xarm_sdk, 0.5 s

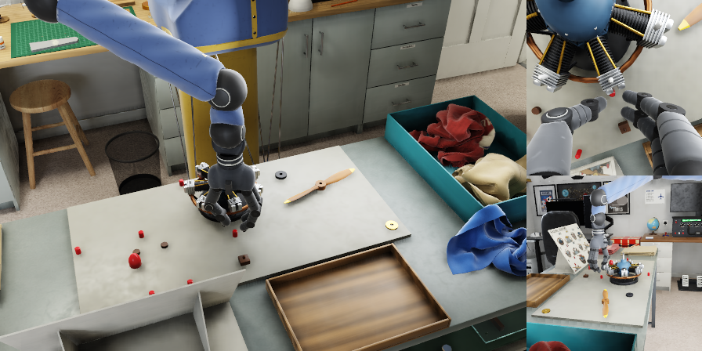R 826 -234 73, 1 2 -100, 44 90 2, 24, tips 0 -24 177, 15 23 178, -15 23 178. Base. Camera 1808 -509 1014, -74 26 -62, 35 94 -1
arm.set_servo_cartesian([825.9, -234.3, 73.1, 178.9, -0.2, 153.7])
arm.set_gripper_position(135)
arm.move_thumb(0.0, -23.9, 176.7)
arm.move_index(15.2, 22.8, 177.9)
arm.move_middle(-15.2, 22.7, 177.9)
base.move(0.0, 0.0, 0.0)

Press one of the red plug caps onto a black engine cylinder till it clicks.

arm.set_servo_cartesian([826.3, -239.0, 41.4, 178.9, -0.2, 153.7])
arm.set_gripper_position(124)
arm.move_thumb(0.0, -22.0, 176.7)
arm.move_index(15.2, 20.7, 178.0)
arm.move_middle(-15.2, 20.6, 178.0)
